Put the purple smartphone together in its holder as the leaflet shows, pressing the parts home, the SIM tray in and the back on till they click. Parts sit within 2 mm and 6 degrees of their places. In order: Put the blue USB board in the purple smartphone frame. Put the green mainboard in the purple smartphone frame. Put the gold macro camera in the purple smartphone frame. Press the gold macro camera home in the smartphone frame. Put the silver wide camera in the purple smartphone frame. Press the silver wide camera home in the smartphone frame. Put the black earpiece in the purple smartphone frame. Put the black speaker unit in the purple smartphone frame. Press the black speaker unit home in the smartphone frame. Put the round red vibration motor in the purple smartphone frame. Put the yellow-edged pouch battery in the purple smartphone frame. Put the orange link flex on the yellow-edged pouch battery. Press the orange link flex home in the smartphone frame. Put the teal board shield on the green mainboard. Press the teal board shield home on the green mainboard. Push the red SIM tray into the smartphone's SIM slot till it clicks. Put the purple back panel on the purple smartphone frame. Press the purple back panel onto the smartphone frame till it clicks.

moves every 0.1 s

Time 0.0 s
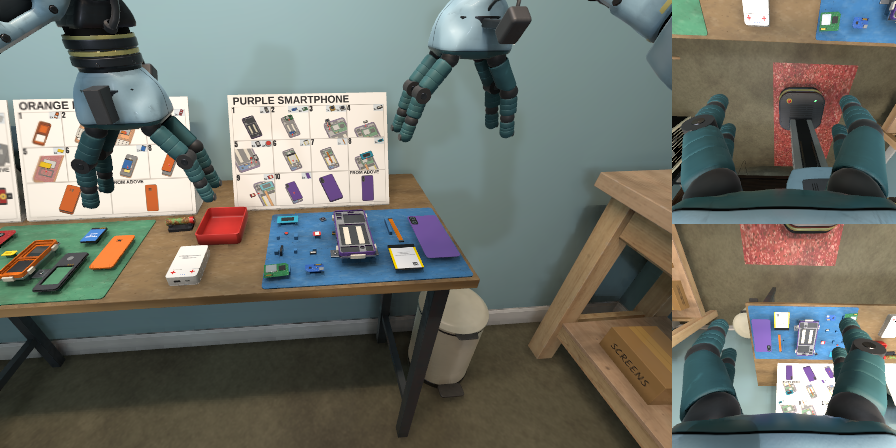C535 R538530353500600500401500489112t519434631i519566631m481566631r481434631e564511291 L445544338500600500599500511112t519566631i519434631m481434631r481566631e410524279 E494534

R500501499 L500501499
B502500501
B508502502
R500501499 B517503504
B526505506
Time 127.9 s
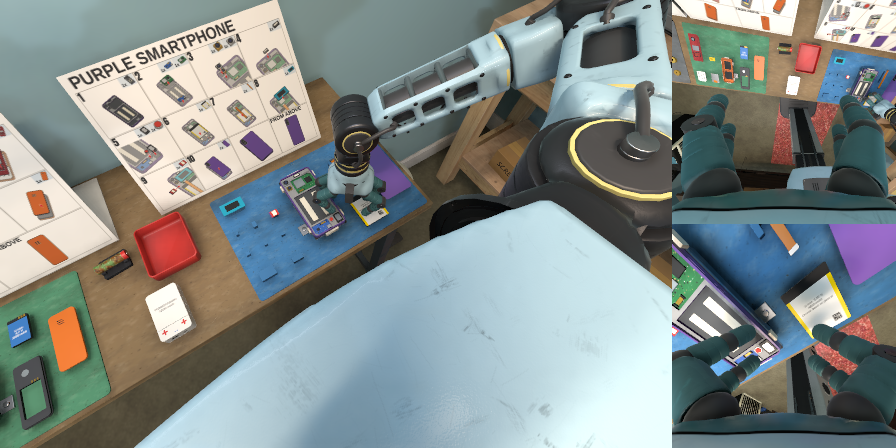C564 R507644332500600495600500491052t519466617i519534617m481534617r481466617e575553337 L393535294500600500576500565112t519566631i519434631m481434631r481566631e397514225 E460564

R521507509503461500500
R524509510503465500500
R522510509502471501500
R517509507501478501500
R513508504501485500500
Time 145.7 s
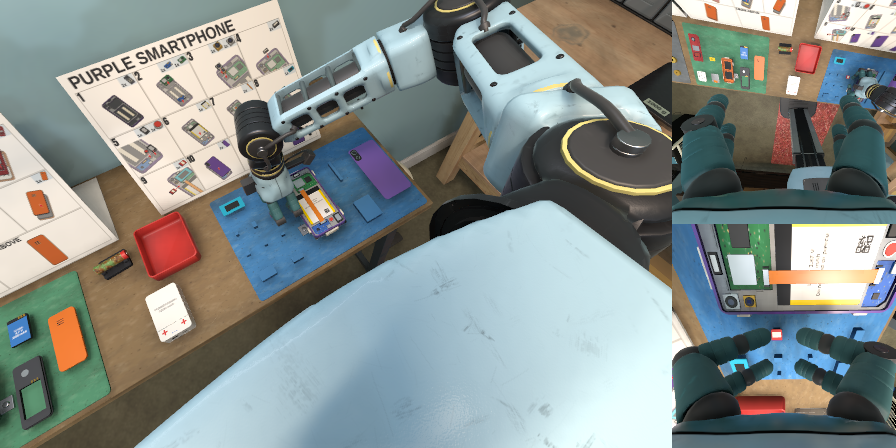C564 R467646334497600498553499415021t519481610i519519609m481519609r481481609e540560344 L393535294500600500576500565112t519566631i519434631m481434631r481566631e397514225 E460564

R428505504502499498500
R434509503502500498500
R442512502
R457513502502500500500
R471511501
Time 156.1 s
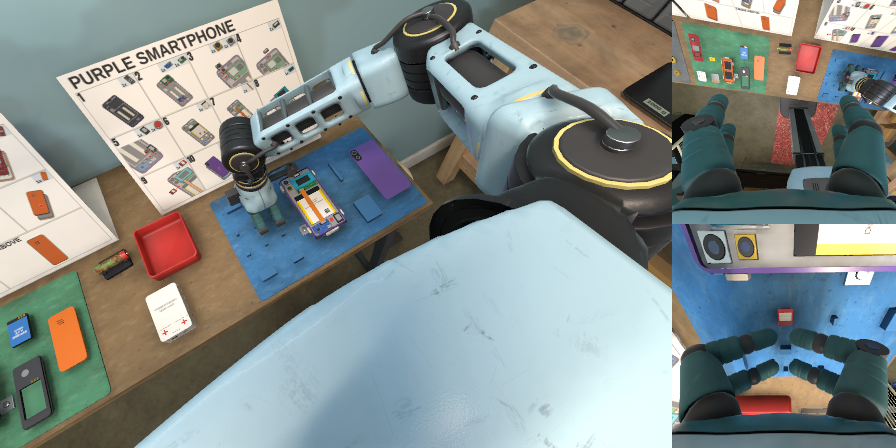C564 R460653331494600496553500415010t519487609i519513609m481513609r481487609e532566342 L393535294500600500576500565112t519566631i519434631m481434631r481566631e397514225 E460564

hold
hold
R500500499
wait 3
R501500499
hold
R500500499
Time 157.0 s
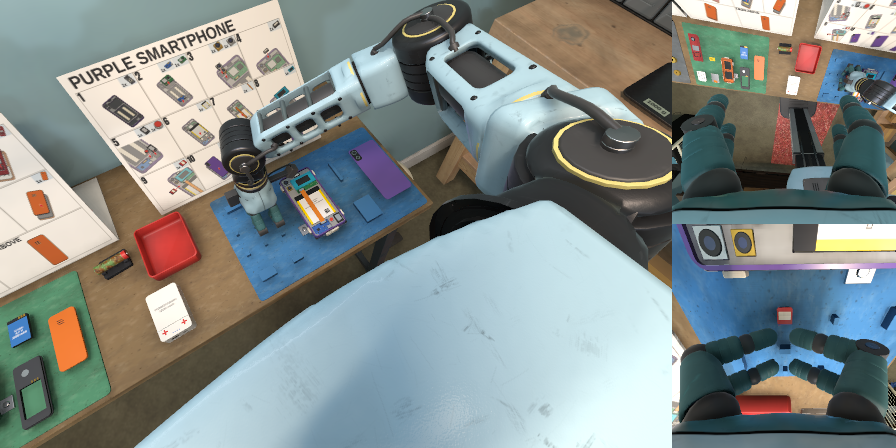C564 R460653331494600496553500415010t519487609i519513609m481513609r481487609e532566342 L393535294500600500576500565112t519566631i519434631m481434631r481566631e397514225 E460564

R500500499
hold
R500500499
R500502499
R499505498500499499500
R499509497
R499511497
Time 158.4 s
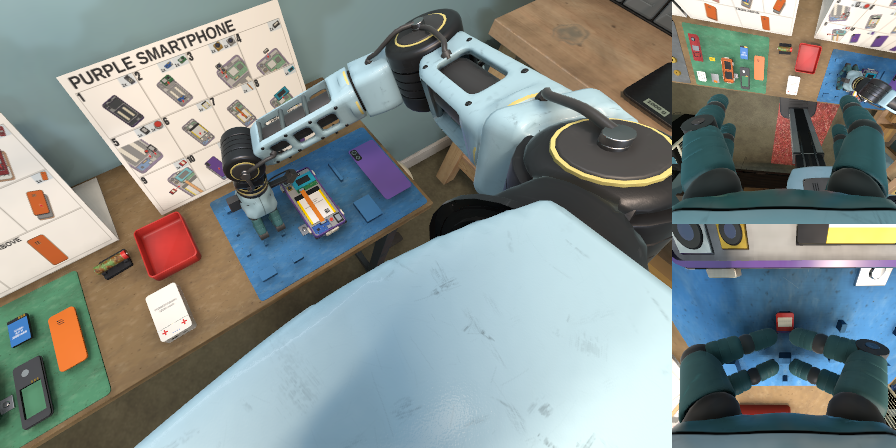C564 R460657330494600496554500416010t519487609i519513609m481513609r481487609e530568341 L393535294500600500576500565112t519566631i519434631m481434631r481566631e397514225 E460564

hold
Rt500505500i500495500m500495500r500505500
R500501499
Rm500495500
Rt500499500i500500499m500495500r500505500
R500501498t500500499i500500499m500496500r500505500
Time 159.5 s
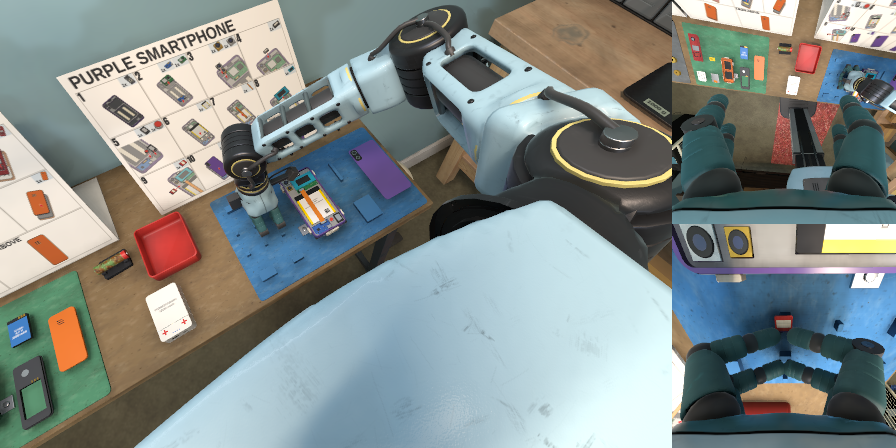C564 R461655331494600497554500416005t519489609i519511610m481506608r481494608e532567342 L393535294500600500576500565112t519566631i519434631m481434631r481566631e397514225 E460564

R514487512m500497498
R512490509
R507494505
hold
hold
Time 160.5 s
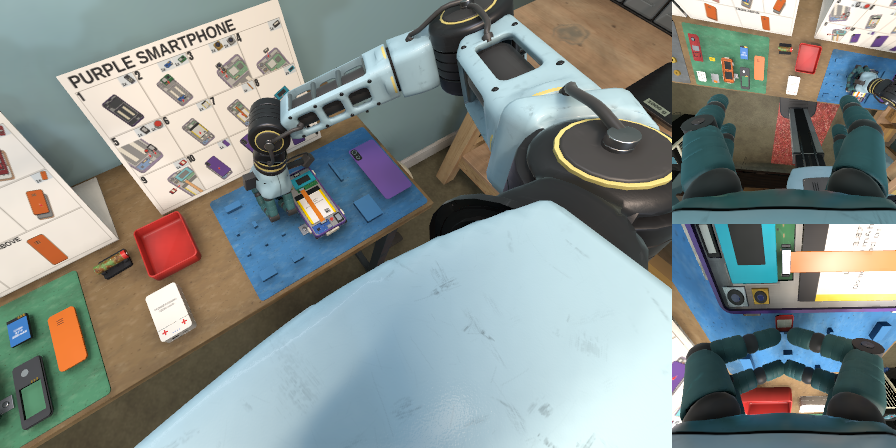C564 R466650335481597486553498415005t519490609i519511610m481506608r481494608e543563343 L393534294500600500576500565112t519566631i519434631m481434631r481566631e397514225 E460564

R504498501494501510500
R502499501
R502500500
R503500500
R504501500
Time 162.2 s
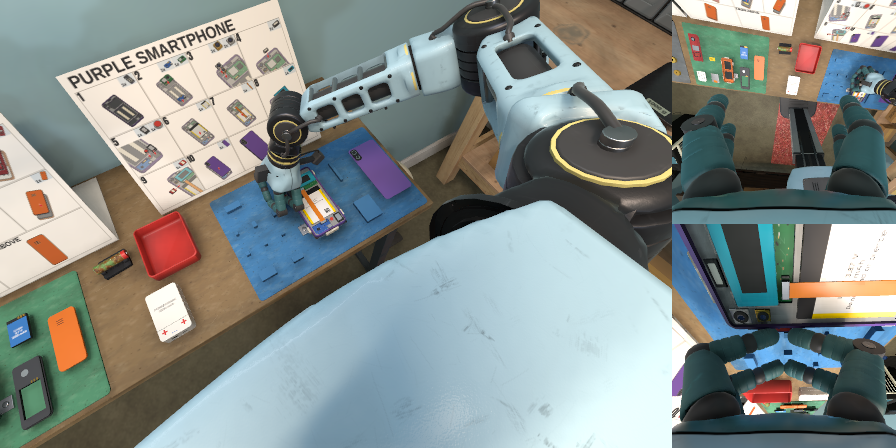C564 R468649337476596483553499415008t519487610i519512610m481508608r481492608e550563343 L393534294500600500576500565112t519566631i519434631m481434631r481566631e397514225 E460564

Ri500504500
Rm500502500
hold
R499500498
R494501496
R490501493501500499500t500499500i500499500
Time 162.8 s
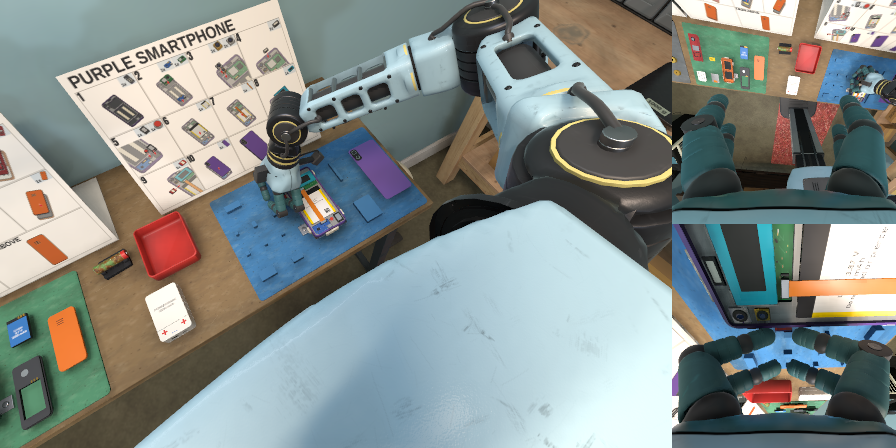C564 R467649337476596483553499415014t519485610i519515610m481510608r481489608e550564343 L393534294500600500576500565112t519566631i519434631m481434631r481566631e397514225 E460564

R491505493504500495500t500501500m500503500r500498500
R495508495507500491500r500497500
R499509497508500490500m500503501
R500507499506500492500r500498501
R500504499504500495500
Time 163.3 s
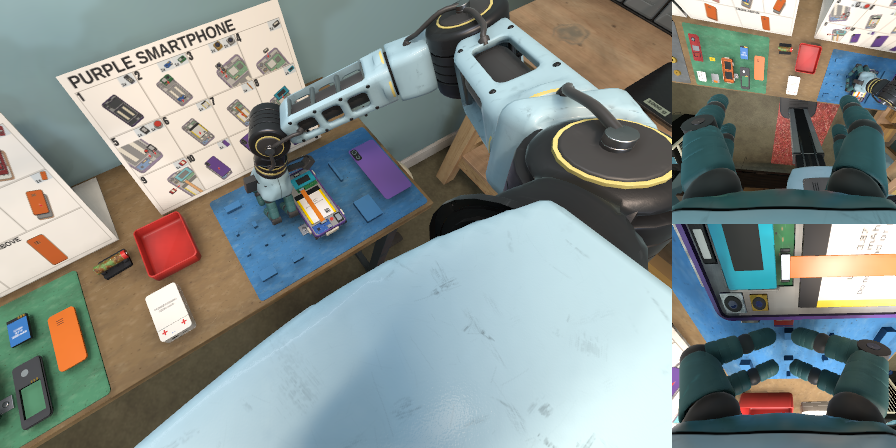C564 R466652336486599491552500415012t519486610i519514610m481513609r481487608e542564343 L393534294500600500576500565112t519566631i519434631m481434631r481566631e397514225 E460564

Ri500500499
hold
hold
Rt500506500i500495500m500495500r500505500
hold
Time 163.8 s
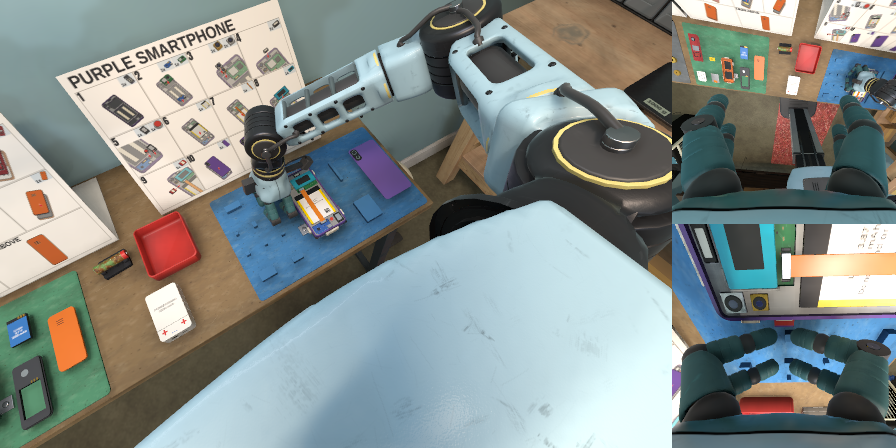C564 R466653336488599493552500415011t519487610i519513609m481513609r481487609e540564343 L393534294500600500576500565112t519566631i519434631m481434631r481566631e397514225 E460564

Rt500506499i500495500m500495500r500505500
Rt500506499i500495500m500495500r500505500
R501500499i500495500m500495500r500505500
R502500500t500501500i500499500m500499500r500501500
R503500501t500502499i500497498m500497498r500503498
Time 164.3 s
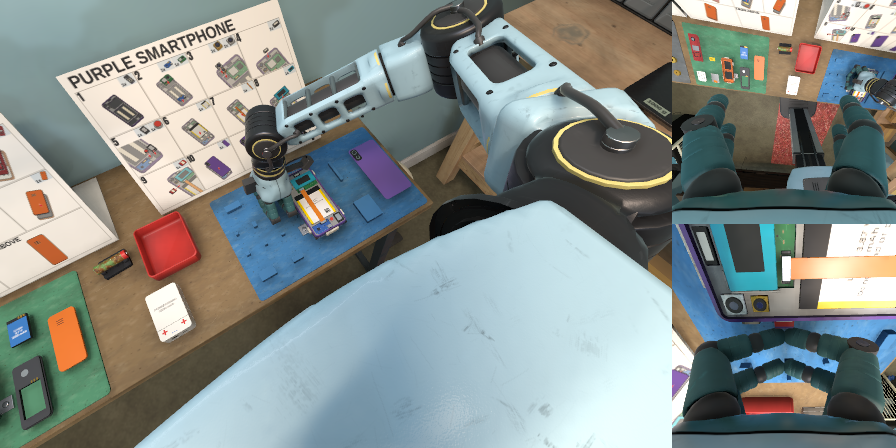C564 R466653336488599493552500415000t519494609i519508610m481507610r481493610e541564343 L393534294500600500576500565112t519566631i519434631m481434631r481566631e397514225 E460564

R504500501t500504497i500494496m500495496r500505496
R504499501r500506496
R504499501t500503498
R503499501
R503499500
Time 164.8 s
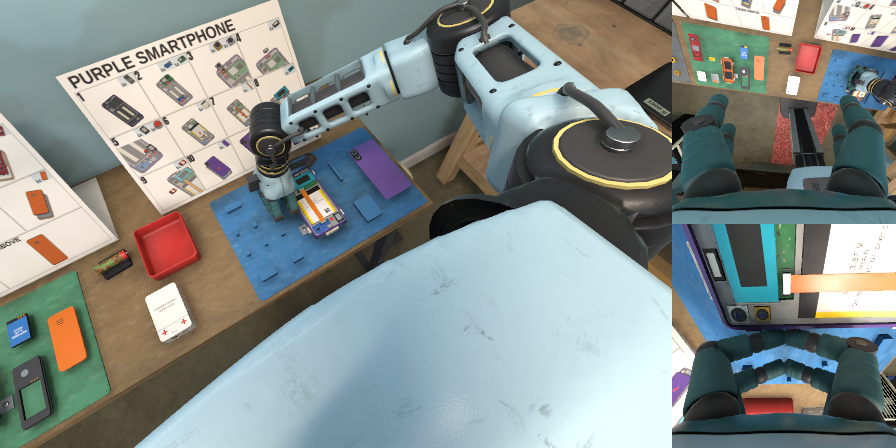C564 R467652337488599493552500415000t519495609i519507609m481506609r481494609e542564343 L393534294500600500576500565112t519566631i519434631m481434631r481566631e397514225 E460564

R503499500
R504499501
Ri500496497r500504497
R502500500t500501499i500497498m500497498r500502498
R501501499t500502499r500503498
R499501498
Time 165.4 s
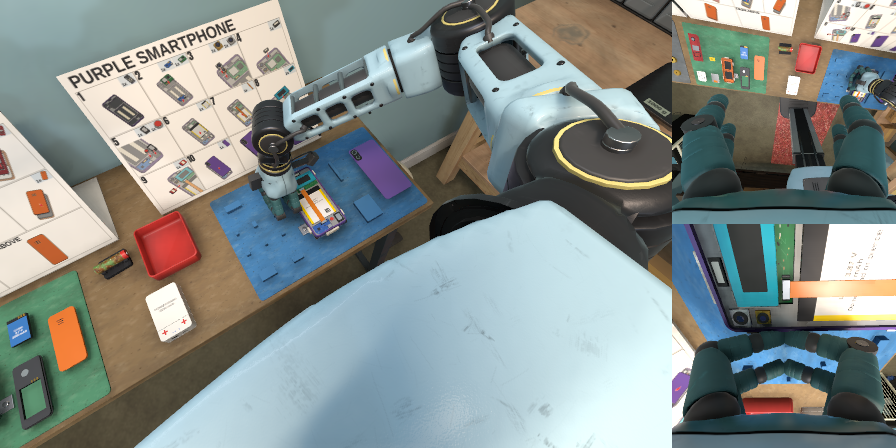C564 R469652338488599493553500415000t519495609i519507609m481506609r481494609e544564343 L393534294500600500576500565112t519566631i519434631m481434631r481566631e397514225 E460564

R498499497t500503498i500496497m500496497r500504497
R497497497
R498495497m500496498r500504498
R499494498
R499494498i500495497m500496497r500504497
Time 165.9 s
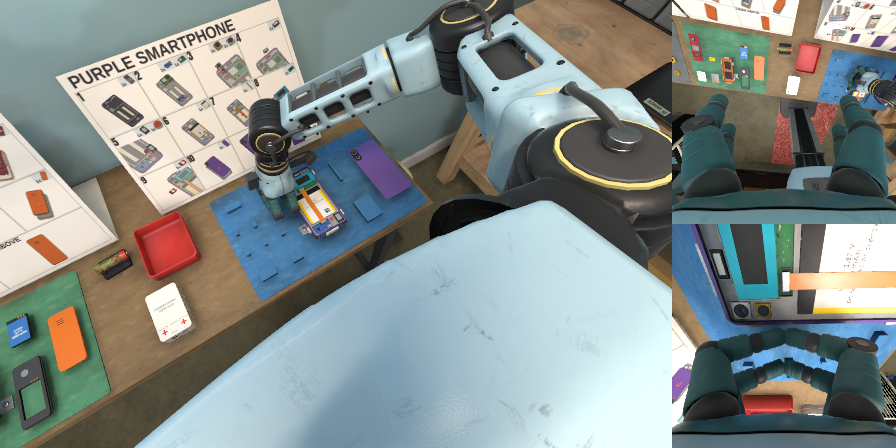C564 R468650337488599493552500415000t519495609i519507609m481506609r481494609e543563343 L393534294500600500576500565112t519566631i519434631m481434631r481566631e397514225 E460564

R499495498m500495497r500505497
hold
hold
hold
R496494496500499500500t500502499i500496498m500496498r500504498
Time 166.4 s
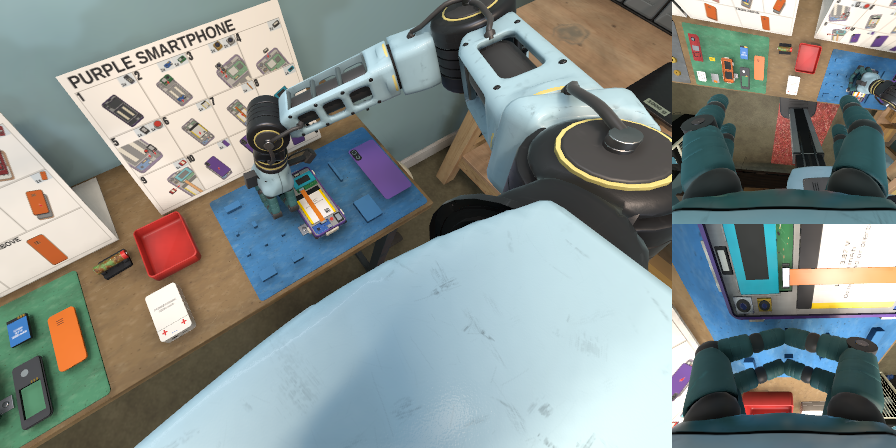C564 R467649337488599493552500415000t519495609i519507609m481506609r481494609e543563344 L393534294500600500576500565112t519566631i519434631m481434631r481566631e397514225 E460564

R494487494500497500500t500492510i500506509m500506509r500494509
R502475498501490499500t500470520i500528520m500529520r500471520
R517469506501481498500t500456520i500543520m500544520r500456520
R531475514502471498500t500463512i500539514m500539514e524480502
R540487518502463498500i500526505m500526505r500474505e529486499
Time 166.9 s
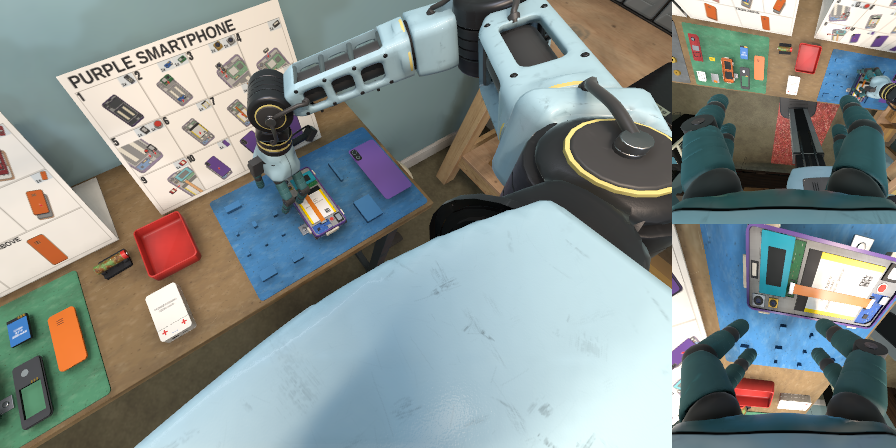C564 R473638339492599492573501431076t519453631i519545631m481544631r481455631e548557344 L393534294500600500576500565112t519566631i519434631m481434631r481566631e397514225 E460564

R544497520503458497500t500492501e530491497
R545500521503457497500t500497500r500495500e528492496
R545501521503457498500e530494494
R545500521503457498500e532495492
R547502521504457499500e533494490
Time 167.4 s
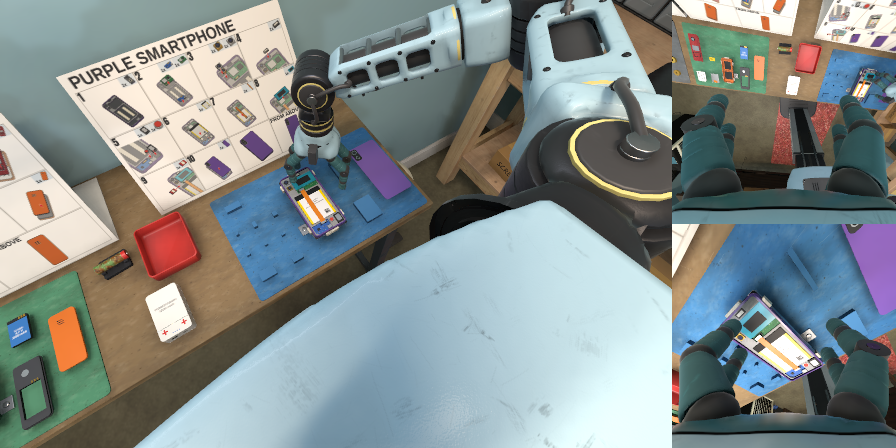C564 R492638348499600493599500485088t519448631i519552631m481552631r481448631e562554342 L393535294500600500576500565112t519566631i519434631m481434631r481566631e397514225 E460564

R550505522504458499500
R554511525504463500500
R557516526503469500500
R555518525502474500500
R548516521502479500500
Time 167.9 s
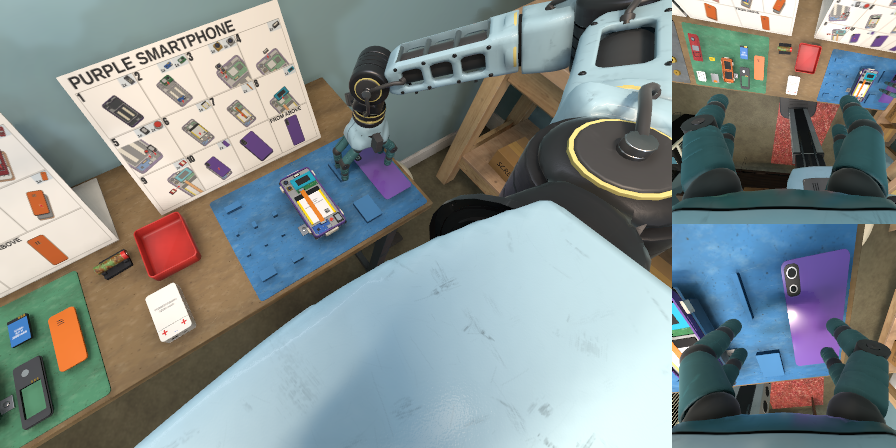C564 R518644361500600498591500542088t519448631i519552631m481552631r481448631e578553335 L393535294500600500576500565112t519566631i519434631m481434631r481566631e397514225 E460564

R536513516502484500500
R525511510502489500500
R513507505501494500500
hold
hold
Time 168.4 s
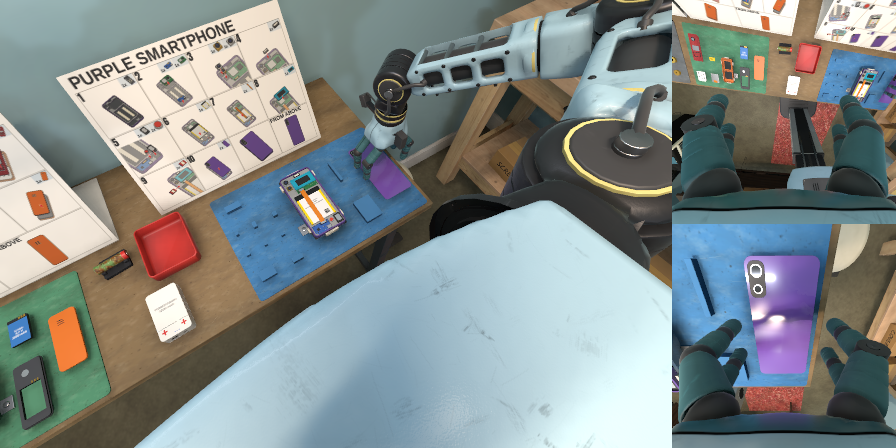C564 R526648365500600500584500554088t519448631i519552631m481552631r481448631e583553332 L393535294500600500576500565112t519566631i519434631m481434631r481566631e397514225 E460564

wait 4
R499500498
hold
hold
hold
R500505498
R499510498
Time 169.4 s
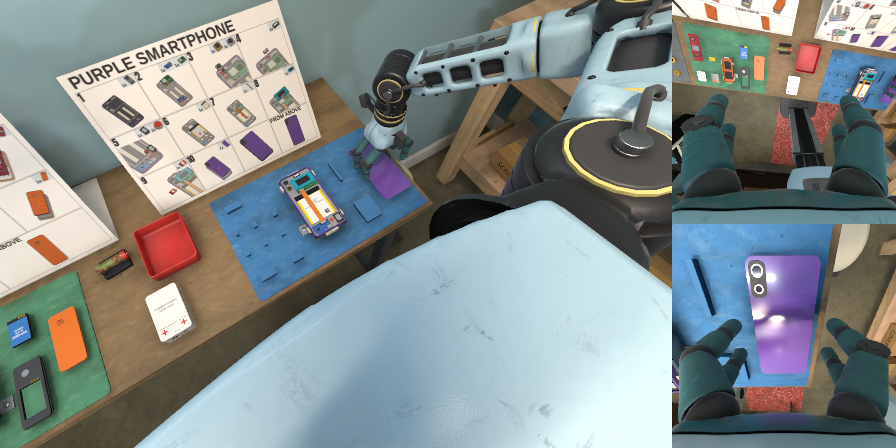C564 R526648365500600500584500554088t519448631i519552631m481552631r481448631e582553332 L393535294500600500576500565112t519566631i519434631m481434631r481566631e397514225 E460564

R499516498
R499517498
R500514498
R500509498
R500505499
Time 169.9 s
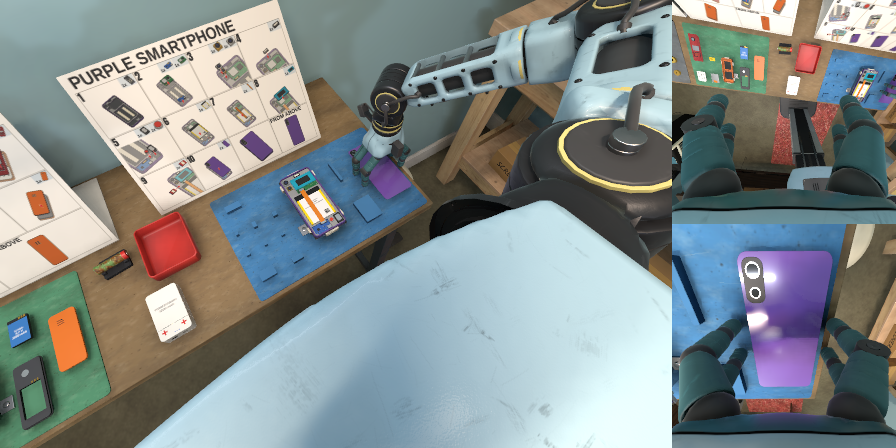C564 R526654365500600500584500554088t519448631i519552631m481552631r481448631e580554334 L393535294500600500576500565112t519566631i519434631m481434631r481566631e397514225 E460564

hold
hold
hold
Rt500505500i500495500m500495500r500505500
Ri500490497m500491497
Rt500505500i500493498m500495499r500505500
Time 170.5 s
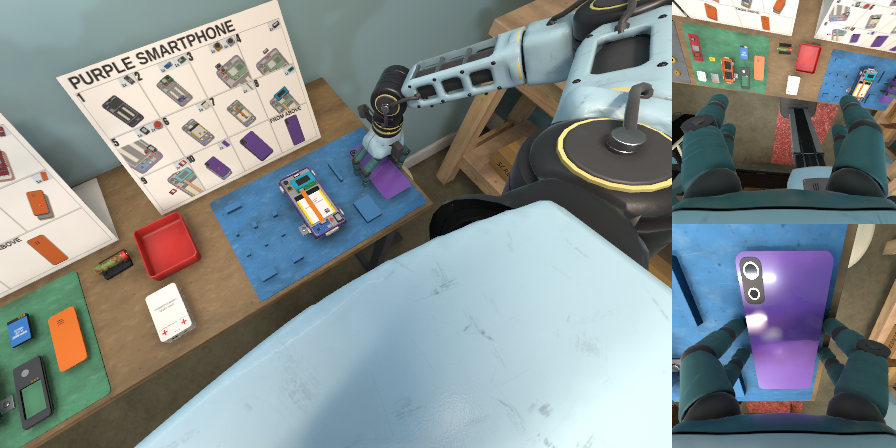C564 R526655365500600500584500554081t519451631i519548631m481548631r481451631e580555334 L393535294500600500576500565112t519566631i519434631m481434631r481566631e397514225 E460564

Rt500505499i500495498m500495498r500505500
Rt500505497i500498498m500497498r500505498
Rt500503501i500494499m500493499r500505501
R499499498t500504502i500490499m500491499r500507501
R497494497t500503502i500491499r500506501
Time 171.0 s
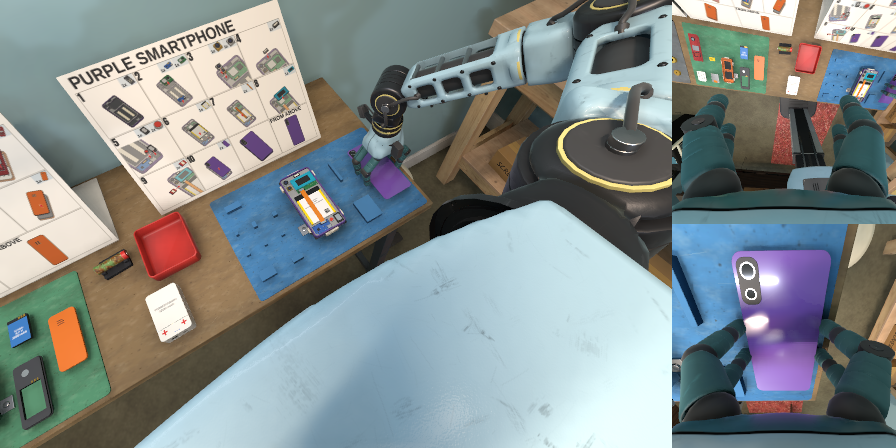C564 R526654364500600500584500554071t519455631i519542628m481542629r481455631e580555334 L393535294500600500576500565112t519566631i519434631m481434631r481566631e397514225 E460564

R493488494t500504500i500493499m500493499
R482480486
R469474477m500495500
R457471470t500504500i500494498m500495498r500506500
R449473465i500496497m500495497r500505500e478496514
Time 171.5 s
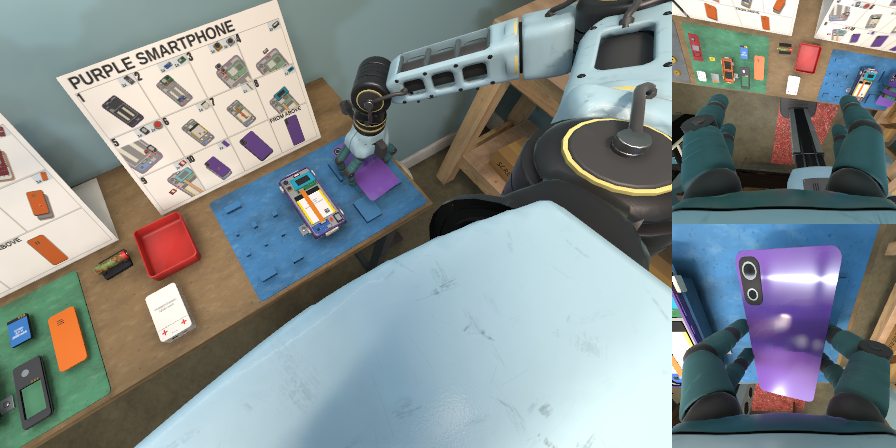C564 R514644357500600500584499554063t519458631i519537627m481538628r481458631e579553334 L393535294500600500576500565112t519566631i519434631m481434631r481566631e397514225 E460564

R444481462m500496497
R444491461i500500502m500499501
R448499463499501501500t500498497i500507503m500508502r500496497
R502500500500500500500
Ri500506501
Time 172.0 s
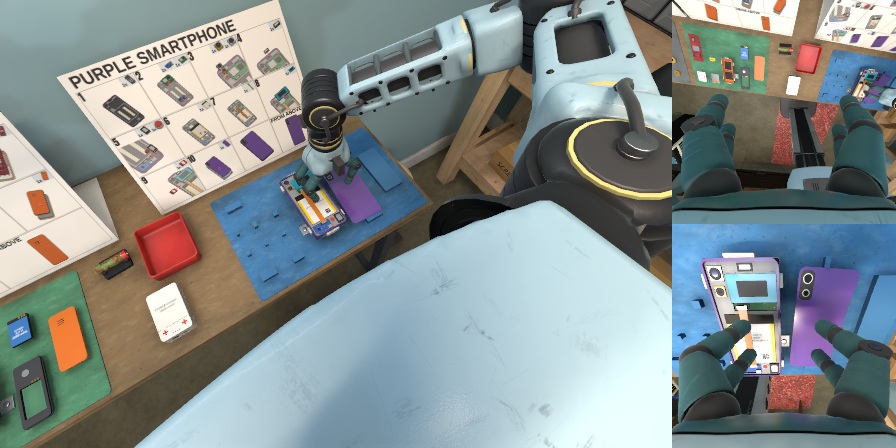C564 R499641347501600500584499553066t519458629i519540628m481540628r481459629e566554341 L393535294500600500576500565112t519566631i519434631m481434631r481566631e398514225 E460564

hold
hold
hold
R506500504501501499500t500499502i500503503m500502503r500498503
R516500509502502498500t500486503i500515503m500515503r500486503
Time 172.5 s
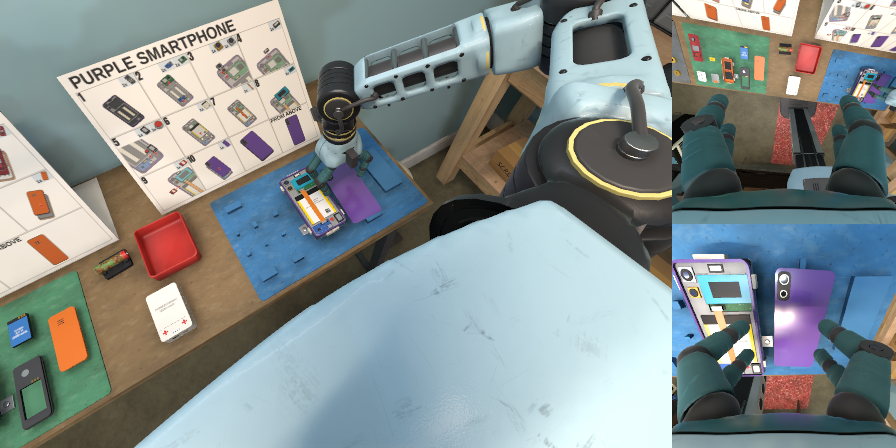C564 R503641349501600501585499553071t519457629i519544629m481543629r481456630e571554339 L393535294500600500576500565112t519566631i519434631m481434631r481566631e397514225 E460564

R525501514502502497500t500478503i500519503m500519503r500481503
R526504515502502497500i500518501m500517501r500482501
R518510511i500512500m500512500r500488500
R509514505501501498500
R502512500t500499500
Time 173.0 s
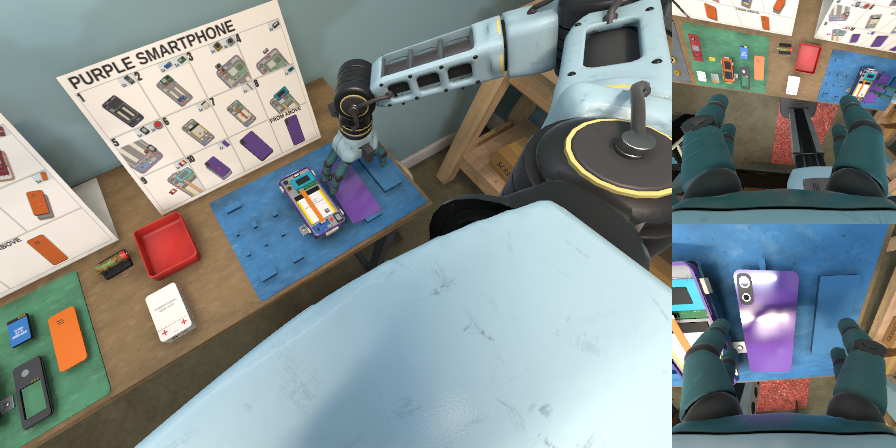C564 R511644355505600503586495551112t519435631i519565631m481565631r481435631e575554337 L393535294500600500576500565112t519566631i519434631m481434631r481566631e397514225 E460564

hold
hold
hold
R501503499
R501507500
R501511499
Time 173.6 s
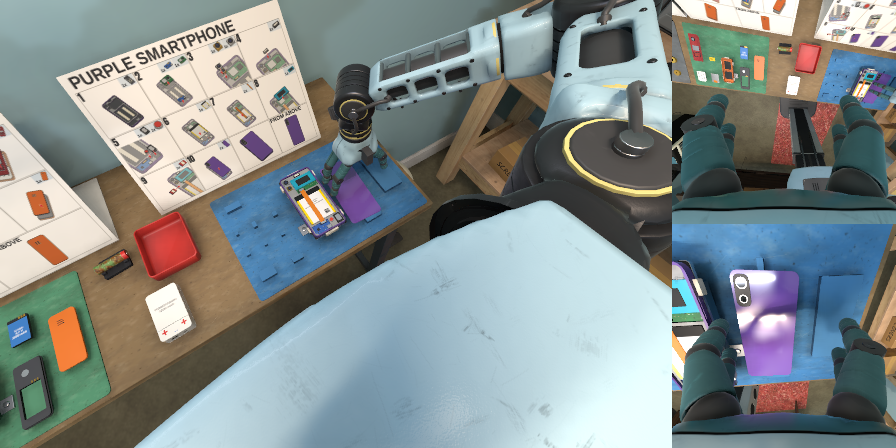C564 R511646355505600503586494551112t519435631i519565631m481565631r481435631e574554337 L393535294500600500576500565112t519566631i519434631m481434631r481566631e397514225 E460564

R500513499
R499513498
R498511498
R498509497
R498507498
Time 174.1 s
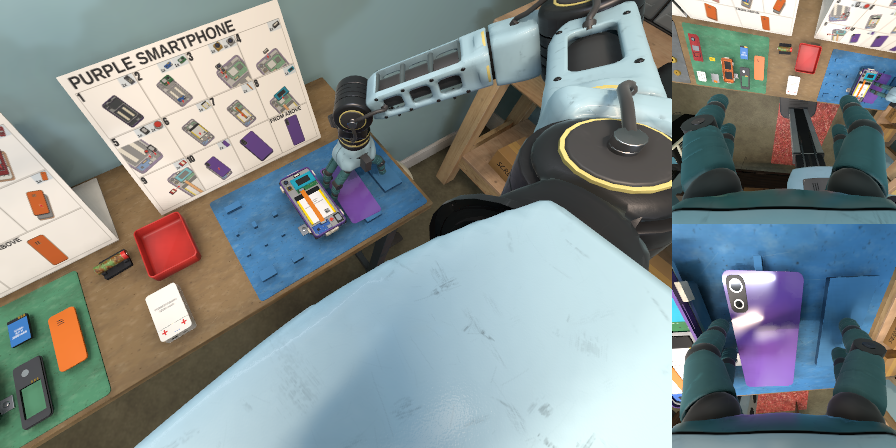C564 R511651355505600503586494551112t519435631i519565631m481565631r481435631e571556338 L393535294500600500576500565112t519566631i519434631m481434631r481566631e397514225 E460564

hold
R499502498
R501501499
R502501500
R503501501
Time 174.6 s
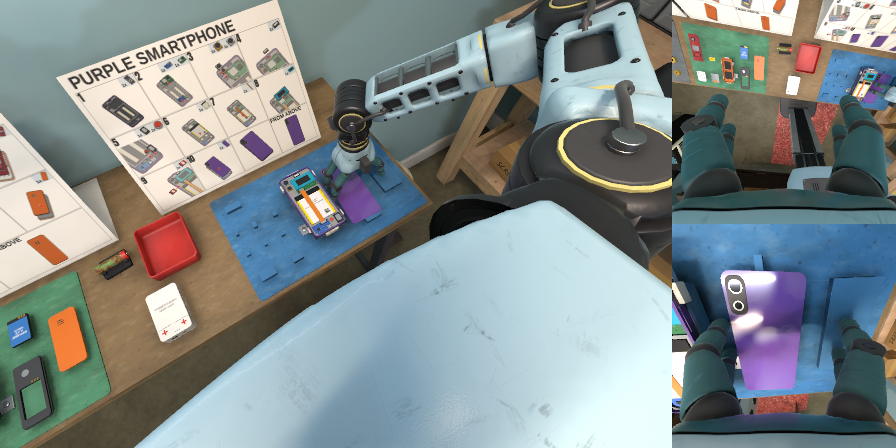C564 R511652355505600503586494551112t519435631i519565631m481565631r481435631e571557338 L393535294500600500576500565112t519566631i519434631m481434631r481566631e397514225 E460564

R504500501
R504500501
R503500501
R503500500
hold
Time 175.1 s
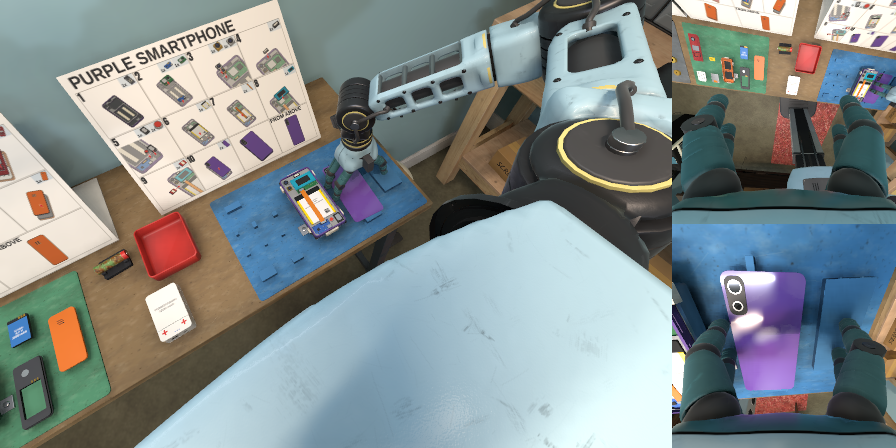C564 R512652356505600503586494551112t519435631i519565631m481565631r481435631e572556338 L393535294500600500576500565112t519566631i519434631m481434631r481566631e397514225 E460564

R501500499
hold
R500499499
R499498498
R499494498
R499490498
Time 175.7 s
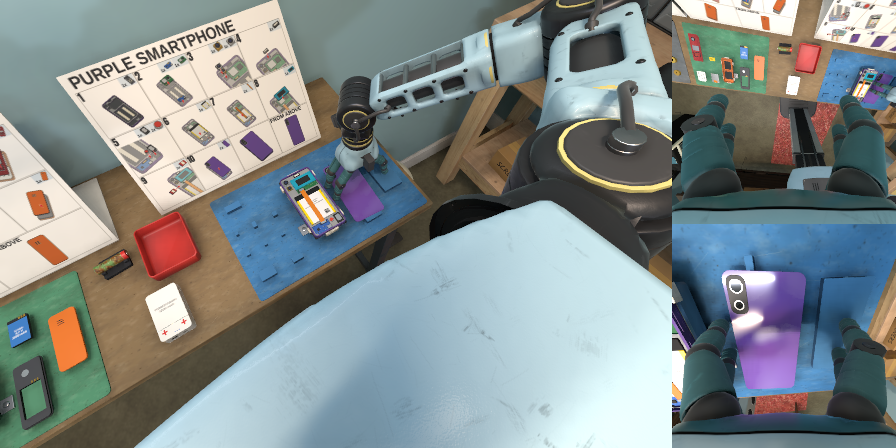C564 R512651356505600503586494551112t519435631i519565631m481565631r481435631e572556338 L393535294500600500576500565112t519566631i519434631m481434631r481566631e397514225 E460564

R499488498e502493500
R500489498
R500493499
hold
hold
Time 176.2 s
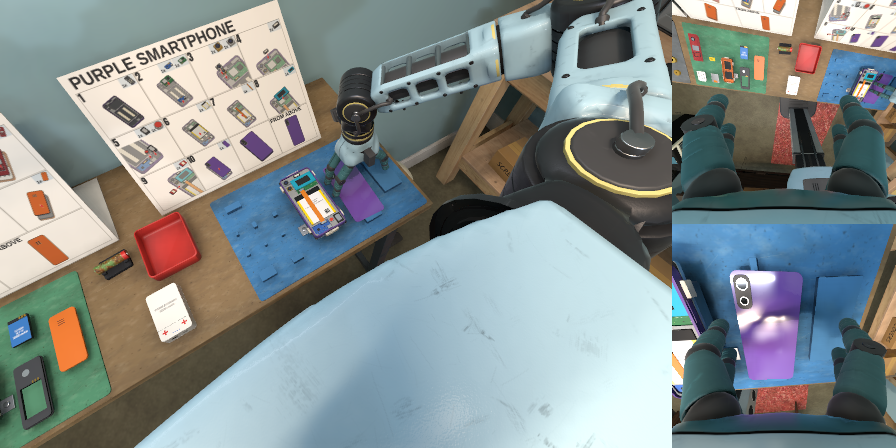C564 R512647356505600503586494551112t519435631i519565631m481565631r481435631e574554337 L393535294500600500576500565112t519566631i519434631m481434631r481566631e397514225 E460564

hold
R496501496499501502500t500505500i500495500m500494500r500505500
R491502493499502503500t500511500i500489500m500488500r500511500
R489502492498503504500t500511500i500489500m500488500r500511500
R490503492498503503500t500510499i500489499m500489499r500510499
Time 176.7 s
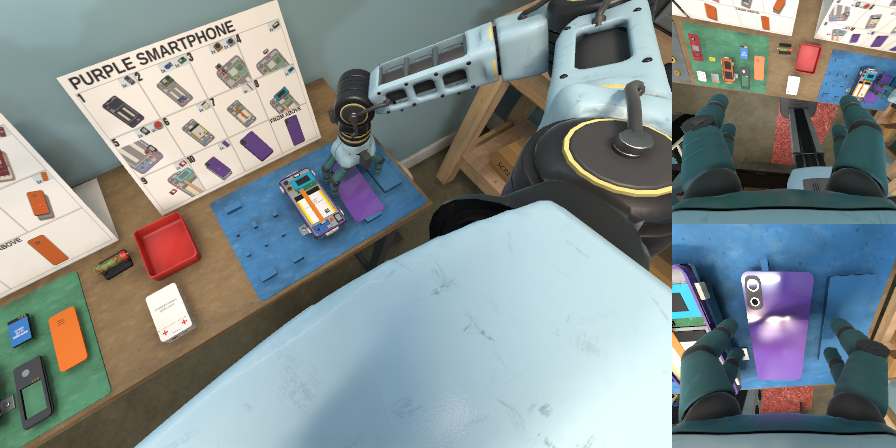C564 R509648354502600501587498549094t519446632i519555632m481554631r481445632e573555338 L393535294500600500576500565112t519566631i519434631m481434631r481566631e397514225 E460564

R494507494t500503499i500497499m500496499r500503499
R497511496t500504500i500496500m500496500r500504500
R499514498i500497500m500496500
R500516499t500506501i500492501m500491501r500508501
R500513499t500502500i500498500m500497500r500502500
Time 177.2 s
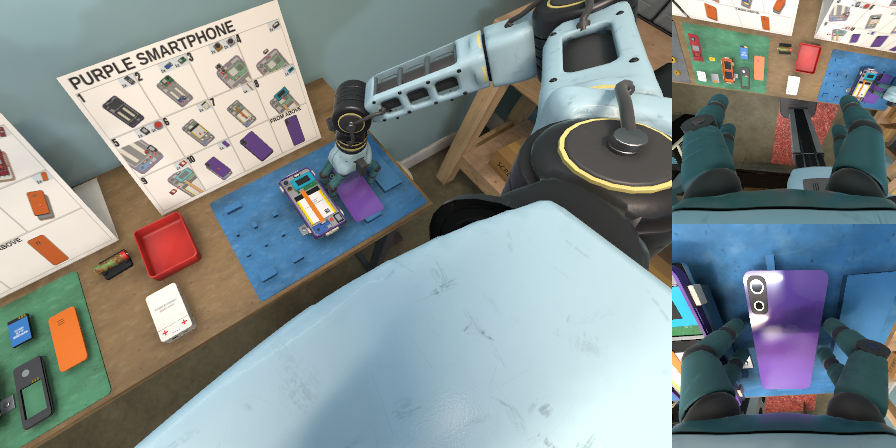C564 R508653353501600500588499548082t519451631i519549631m481548631r481450632e570556338 L393535294500600500576500565112t519566631i519434631m481434631r481566631e397514225 E460564

R500509499t500505500i500493501m500494501r500507501
Rt500498500i500502500m500504500r500499500
R500502498t500498500
Ri500503499r500497499
hold
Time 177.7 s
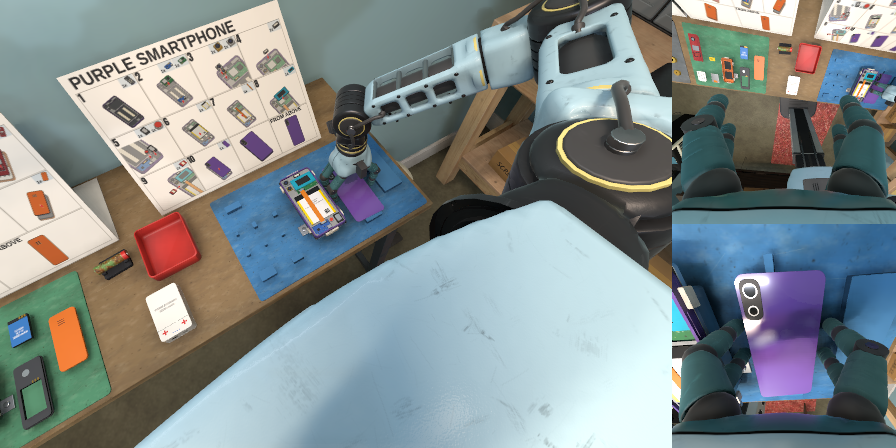C564 R508655353500600500588500548081t519451632i519549631m481549631r481452632e570557339 L393535294500600500576500565112t519566631i519434631m481434631r481566631e397514225 E460564

Rr500497499
Rr500499500
Rt500504500i500495499m500496500r500505500
hold
Ri500494497m500496500
Rt500504497i500496496m500496497r500505496
